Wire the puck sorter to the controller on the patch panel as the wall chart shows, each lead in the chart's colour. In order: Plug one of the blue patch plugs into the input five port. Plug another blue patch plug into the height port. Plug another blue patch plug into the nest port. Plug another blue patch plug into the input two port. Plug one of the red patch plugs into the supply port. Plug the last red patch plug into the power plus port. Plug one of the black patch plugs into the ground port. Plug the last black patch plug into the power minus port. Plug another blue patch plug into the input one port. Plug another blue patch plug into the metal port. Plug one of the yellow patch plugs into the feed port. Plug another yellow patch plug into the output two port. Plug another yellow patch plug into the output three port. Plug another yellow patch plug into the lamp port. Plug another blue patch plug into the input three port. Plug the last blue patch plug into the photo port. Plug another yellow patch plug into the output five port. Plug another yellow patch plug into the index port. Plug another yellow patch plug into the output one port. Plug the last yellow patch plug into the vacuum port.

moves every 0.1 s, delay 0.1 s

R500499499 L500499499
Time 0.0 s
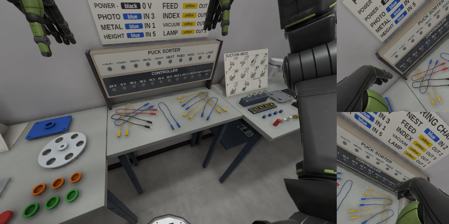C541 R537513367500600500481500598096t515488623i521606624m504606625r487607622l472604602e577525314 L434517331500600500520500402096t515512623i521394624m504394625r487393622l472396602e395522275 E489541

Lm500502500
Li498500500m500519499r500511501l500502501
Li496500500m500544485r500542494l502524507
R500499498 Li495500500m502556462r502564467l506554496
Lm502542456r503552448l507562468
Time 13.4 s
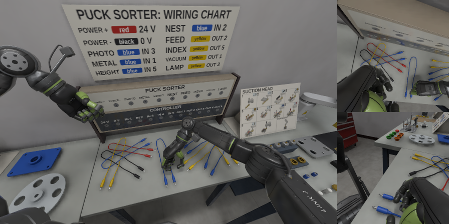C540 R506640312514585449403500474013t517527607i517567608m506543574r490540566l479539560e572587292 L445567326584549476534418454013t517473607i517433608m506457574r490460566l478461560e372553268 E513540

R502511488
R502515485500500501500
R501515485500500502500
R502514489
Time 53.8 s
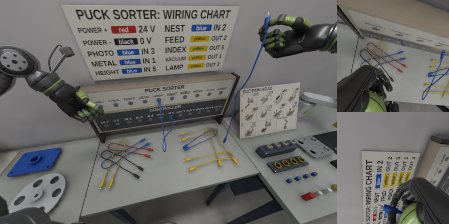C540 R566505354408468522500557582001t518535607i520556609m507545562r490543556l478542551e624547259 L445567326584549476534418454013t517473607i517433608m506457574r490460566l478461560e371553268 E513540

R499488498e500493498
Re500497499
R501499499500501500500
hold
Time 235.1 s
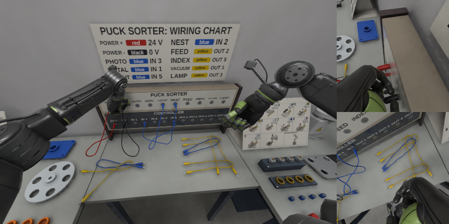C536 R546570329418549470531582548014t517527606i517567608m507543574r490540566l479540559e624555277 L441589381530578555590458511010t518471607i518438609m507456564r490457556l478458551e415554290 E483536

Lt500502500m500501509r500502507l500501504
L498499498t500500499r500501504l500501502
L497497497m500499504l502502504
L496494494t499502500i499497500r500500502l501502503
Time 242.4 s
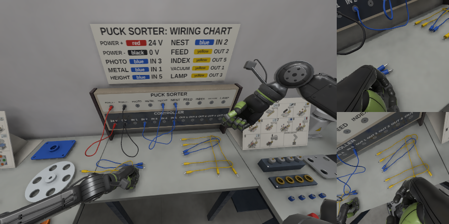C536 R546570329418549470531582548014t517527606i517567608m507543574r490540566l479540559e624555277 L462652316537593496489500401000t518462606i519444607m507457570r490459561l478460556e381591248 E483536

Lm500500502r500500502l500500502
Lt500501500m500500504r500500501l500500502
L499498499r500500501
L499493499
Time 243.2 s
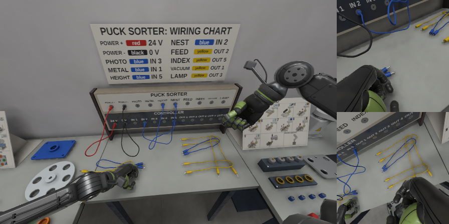C536 R546571329418549470531582548014t517527606i517567608m507543574r490540566l479540559e624555277 L458648316542591495489500401009t518470607i518435608m507456574r490460566l479461560e377587244 E483536

L475492499499500490500
L485495499499500493500
hold
hold
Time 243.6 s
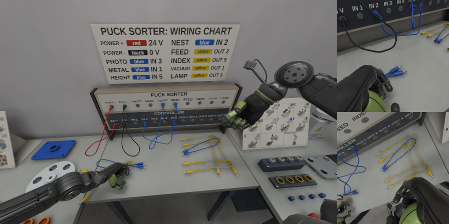C536 R546570330418549470531582548014t517527606i517567608m507543574r490540566l479540559e625555278 L451645316553585494489500401014t518473607i517433608m507456574r490460566l479461560e374581240 E483536

hold
hold
hold
L500490498499499500500
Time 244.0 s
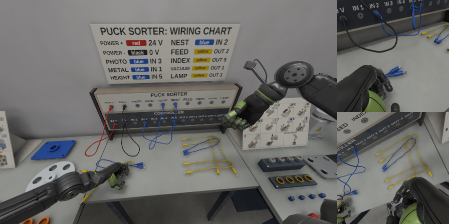C536 R546570330418549470531582548014t517527606i517567608m507543574r490540566l479540559e625555277 L451645316553585494489500401014t518473607i517433608m507456574r490460566l479461560e374581240 E483536

L500477498497498501500e497488502
L500460498494497501500e495478504
L500447497491496501500e495473505
L500436496488494500500e496467507
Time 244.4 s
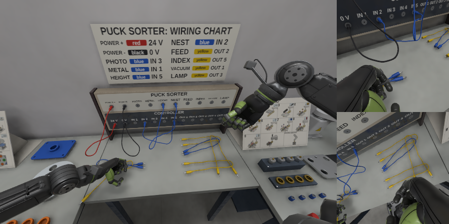C536 R546570329418549470531582548014t517527606i517567608m507543574r490540566l479540559e625555277 L451630315552585490494492401014t518473607i517433608m507456574r490460566l479461560e372573241 E483536

L500431495485493500500
L501433495483492500500
L502440494481492500500
L502454495484493499500
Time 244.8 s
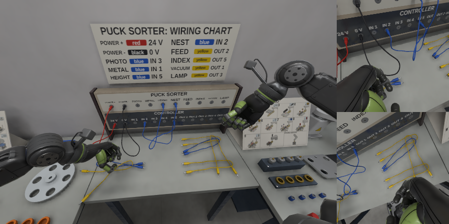C536 R546570330418549470531582548014t517527606i517567608m507543574r490540566l479540559e625555278 L451602313554581476506468405014t518473607i517433608m507456574r490460566l479461560e372560246 E483536

L501469496488495499500
L500485497493498499500
hold
hold
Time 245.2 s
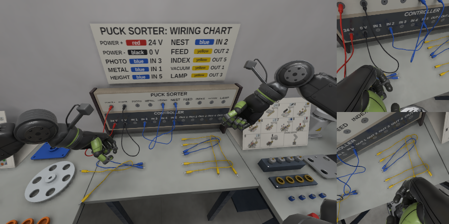C536 R546570329418549470531582548014t517527606i517567608m507543574r490540566l479540559e625555277 L452594312556577470509458410014t518473607i517433608m507456574r490460566l479461560e373556248 E483536

L500499499500500500500
hold
hold
B500500499
B501505489
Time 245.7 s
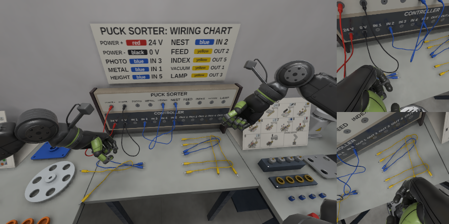C536 R546570329418549470531582548014t517527606i517567608m507543574r490540566l479540559e624555278 L452594312556577470510458410014t518473607i517433608m507456574r490460566l479461560e373556248 E483536

B502513472
B503521455
B503526445
B504527443
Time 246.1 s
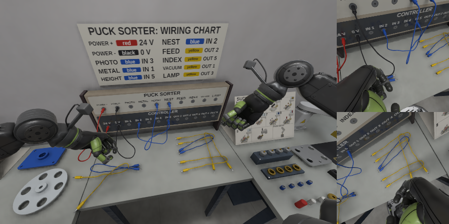C536 R545570329418549470531582548014t517527606i517567608m507543574r490540566l479540559e624555278 L451594312556577470510458410014t518473607i517433608m507456574r490460566l479461560e372556248 E483536

B503523450
B502516465
B501507484
hold
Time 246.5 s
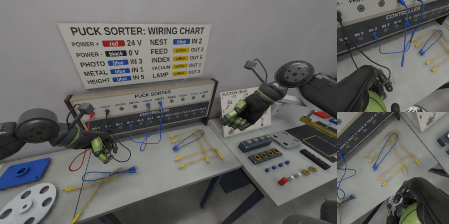C536 R546570330418549470531582548014t517527606i517567608m507543574r490540566l479540559e626555278 L452594312557577470509458410014t518473607i517433608m507456574r490460566l479461560e375556249 E483536

hold
hold
hold
hold
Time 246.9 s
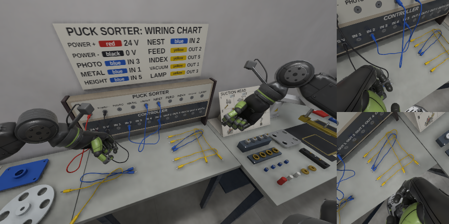C536 R546570329418548470531582548014t517527606i517567608m507543574r490540566l479540559e624555277 L452594312556577470510458410014t518473607i517433608m507456574r490460566l479461560e372556249 E483536

hold
L499499499
hold
hold
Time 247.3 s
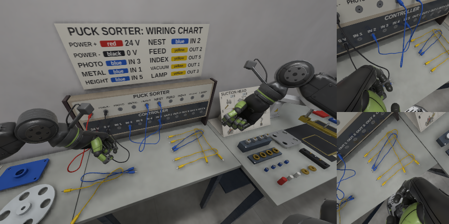C536 R546570329418549470531582548014t517527606i517567608m507543574r490540566l479540559e625555277 L452594312556577470509458410014t518473607i517433608m507456574r490460566l479461560e373556249 E483536

L497504501505500501500
L493511502510500501500
L490522496516500501500
L489530488520499502500
